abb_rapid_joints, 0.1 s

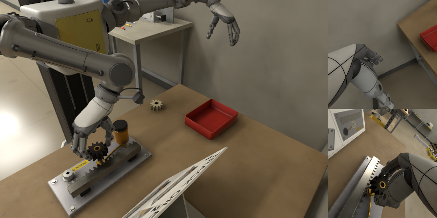R joints 106 61 -111 93 -87 98 -33, 579 -325 87, 0 0 -100, -19 -98 0, 46, tips 14 20 134, 25 82 135, 7 83 135, -11 46 60. L joints 58 85 -37 123 74 -80 54, 607 365 211, 0 0 -100, -100 0 0, 104, tips 9 10 133, 25 -112 135, 7 -113 135, -11 -113 131. Torso joints 621. Base. Camera 967 -545 542, -47 64 -61, 80 60 1
T_ROB_R: MoveAbsJ [106.4,61.2,-111.2,93.4,-87.3,98.3,-33.5], vmax, fine, tool0;
T_ROB_R: g_MoveTo 46.0;
T_ROB_R: Set_thumb [13.6,20.0,133.9];
T_ROB_R: Set_index [25.0,81.8,135.4];
T_ROB_R: Set_middle [7.4,82.6,135.2];
T_ROB_R: Set_ring [-10.7,46.0,60.3];
T_ROB_L: MoveAbsJ [58.1,84.5,-36.6,123.4,73.8,-80.1,54.1], vmax, fine, tool0;
T_ROB_L: g_MoveTo 103.7;
T_ROB_L: Set_thumb [8.8,9.9,133.1];
T_ROB_L: Set_index [24.9,-112.5,134.8];
T_ROB_L: Set_middle [6.5,-112.5,135.3];
T_ROB_L: Set_ring [-11.4,-113.2,131.3];
Set_torso [621.0];
Set_base [0.0,0.0,0.0];

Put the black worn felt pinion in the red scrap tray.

T_ROB_R: MoveAbsJ [109.0,62.0,-110.1,93.2,-86.4,100.9,-35.8], vmax, fine, tool0;
T_ROB_R: g_MoveTo 31.0;
T_ROB_R: Set_thumb [14.6,38.1,131.0];
T_ROB_R: Set_index [24.5,73.0,133.8];
T_ROB_R: Set_middle [6.9,74.0,133.3];
T_ROB_R: Set_ring [-10.7,47.1,60.2];
